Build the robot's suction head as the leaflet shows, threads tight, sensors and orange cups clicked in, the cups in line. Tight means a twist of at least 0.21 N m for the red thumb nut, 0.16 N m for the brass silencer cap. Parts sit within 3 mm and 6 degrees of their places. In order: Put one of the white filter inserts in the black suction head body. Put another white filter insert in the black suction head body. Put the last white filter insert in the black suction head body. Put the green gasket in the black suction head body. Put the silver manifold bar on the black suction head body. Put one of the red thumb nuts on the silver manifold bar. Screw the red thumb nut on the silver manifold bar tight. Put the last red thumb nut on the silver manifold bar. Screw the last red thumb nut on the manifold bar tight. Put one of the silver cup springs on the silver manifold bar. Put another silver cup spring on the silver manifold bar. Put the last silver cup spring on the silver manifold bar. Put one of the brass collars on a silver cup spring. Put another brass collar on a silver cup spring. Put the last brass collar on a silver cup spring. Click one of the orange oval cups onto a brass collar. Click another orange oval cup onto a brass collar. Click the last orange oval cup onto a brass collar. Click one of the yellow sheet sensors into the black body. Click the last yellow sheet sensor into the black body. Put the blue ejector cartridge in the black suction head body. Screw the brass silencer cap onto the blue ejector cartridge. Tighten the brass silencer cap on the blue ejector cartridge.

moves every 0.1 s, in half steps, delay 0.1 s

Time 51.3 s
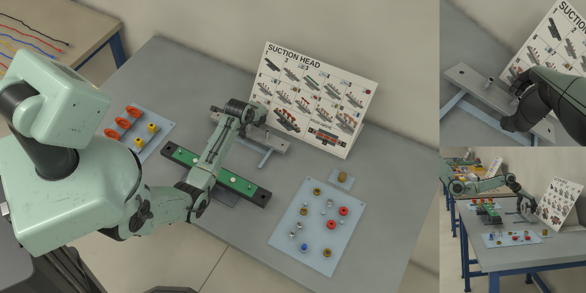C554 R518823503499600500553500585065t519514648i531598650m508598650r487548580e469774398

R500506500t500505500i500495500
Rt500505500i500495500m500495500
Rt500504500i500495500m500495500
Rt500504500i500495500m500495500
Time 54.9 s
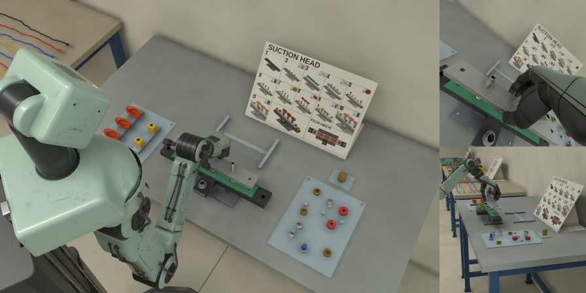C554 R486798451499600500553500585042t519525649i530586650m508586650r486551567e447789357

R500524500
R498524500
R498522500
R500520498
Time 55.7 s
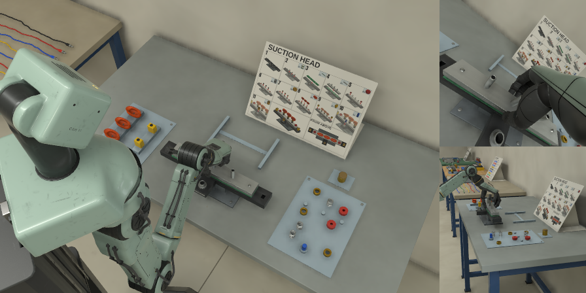C554 R486809451499600500553500585042t519525649i530586650m508586650r486551567e445789351

hold
hold
R500502498t502527493i499486497m500487496
Rt500509498i500495499m500495499
Rt500499500i500501500m499500500
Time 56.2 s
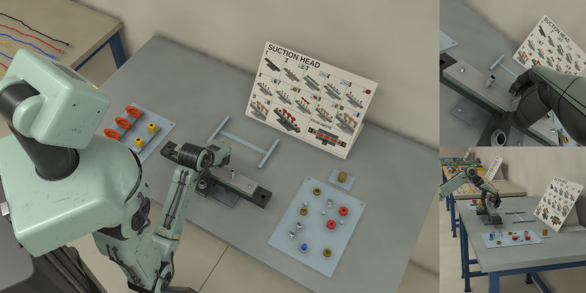C554 R486810451499600500553500585042t519525649i530586650m508586650r486551567e445789351

Rm500501500
Ri500501500
Rt500500499m500501500
R500500500t500498500i500502500m500502500
R500496500t500493500i500506500m500506500r500499504
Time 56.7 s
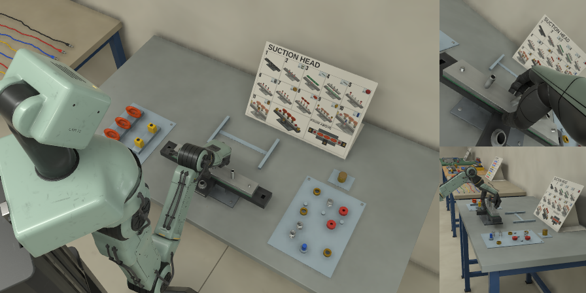C554 R486811451499600500553500585047t519523648i530589650m508589650r486551567e445789350

R500482500t500492500i500510499m500509499r500499506
R500470500t500495500i500506500m500505499r500499506
R500466500i500501500r500499506
R500470500r500499506
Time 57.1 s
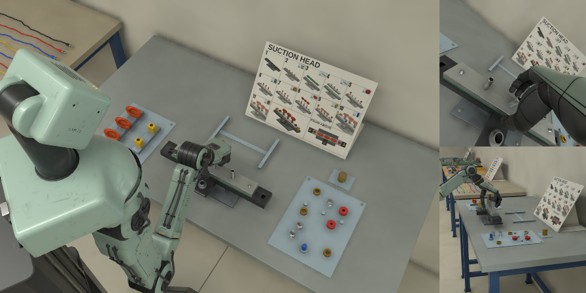C554 R486807451499600500553500585062t519516648i531597650m508597650r487550573e445789352

R500484500r500499505
hold
hold
hold
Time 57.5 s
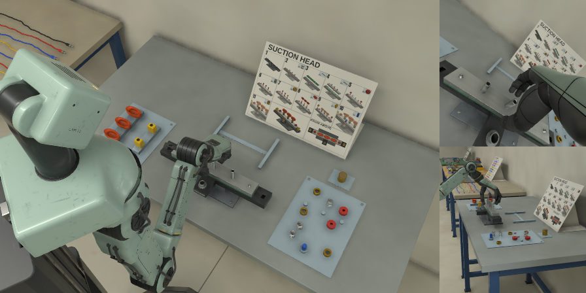C554 R486803451499600500553500585062t519515649i530596650m508596649r487549579e446789354

Rt500498501i499505501m500494498
Rt500489502i496514502m498479487
Rt500479500i494522500m498464467
Rt501477498i493520498m500466452
R500498500t500484497i495513497m500483461
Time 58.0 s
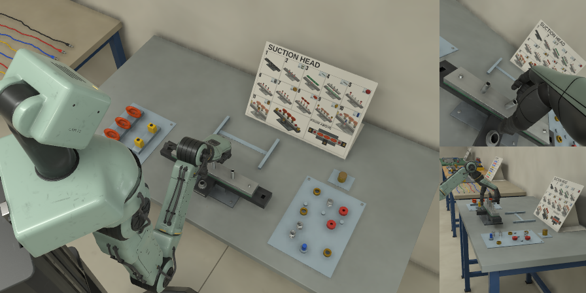C554 R486803451499600500553500585074t519495649i525619651m506558614r487549579e446789354

Rt500492498i496506498m501494477
Ri497502499m501498491
hold
hold
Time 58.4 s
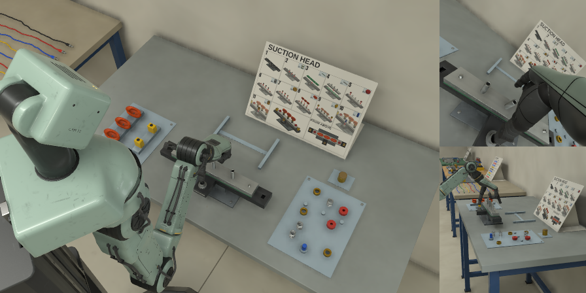C554 R486803451499600500553500585082t519487647i520625649m508552591r487549579e446789354

R517490492500498500500t500507501i500498500m500500499
R539480483t500510501i500495501
R563480470500496500500t500512501i500492501
R580490460t500511500i500491501
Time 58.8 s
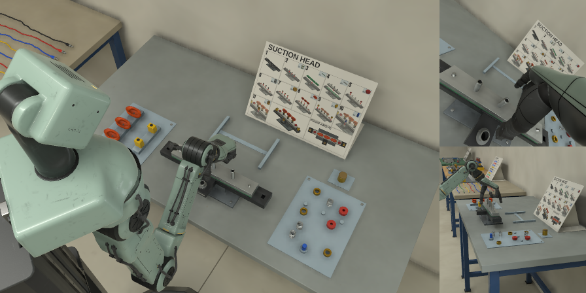C554 R494800447499600500551500586069t520498649i520619649m508552590r487549579e448789356

R593498456498496500500t500510500i500490500
R597502454498494500500t500510500i500490500
R601504453500496498500t500510500i500490500
R599508453500496498500t500511500i500490500
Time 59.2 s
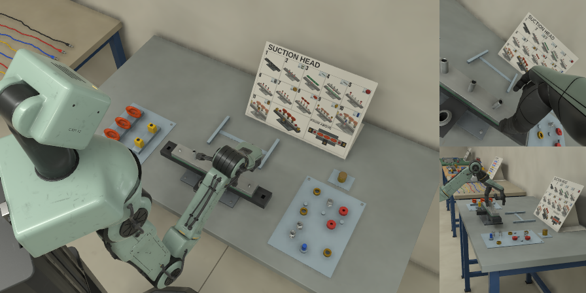C554 R515800437499600500548500588049t520511649i520606650m508552590r487549579e453788358

R599508453498496498500t500511500i500490500
R599510451498496498500t500510500i500490500
R599512453500496498500t500508500i500490500
R599514455500496498500t500502500i500495500
